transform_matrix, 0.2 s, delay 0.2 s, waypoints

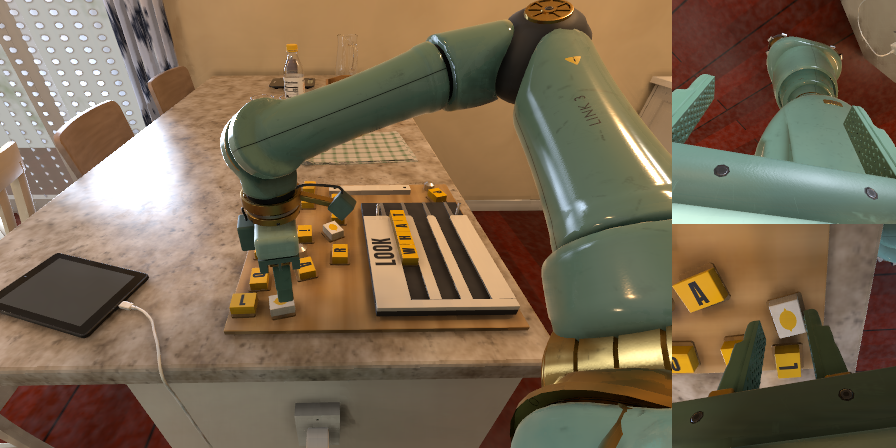R 440 -242 63, -1 -1 -100, -83 56 0, 34. L 321 190 315, 0 0 -100, 0 -100 0, 110. Base. Head -45 36. Camera 154 -61 406, 57 -57 -59, -71 -71 0
right matrix: -0.561 -0.828 -0.008 0.440 -0.828 0.561 -0.007 -0.242 0.010 0.002 -1.000 0.063; gripper: 0.034
left matrix: 1.000 0.000 -0.002 0.321 0.000 -1.000 0.002 0.190 -0.002 -0.002 -1.000 0.315; gripper: 0.110
base: 0.000 0.000 0.000
head: -0.785 0.628

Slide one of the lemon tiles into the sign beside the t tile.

right matrix: -0.517 -0.856 -0.008 0.440 -0.856 0.517 0.005 -0.234 0.000 0.009 -1.000 0.060
left matrix: 1.000 0.000 0.000 0.321 0.000 -1.000 0.000 0.189 0.000 0.000 -1.000 0.314
head: -0.773 0.632
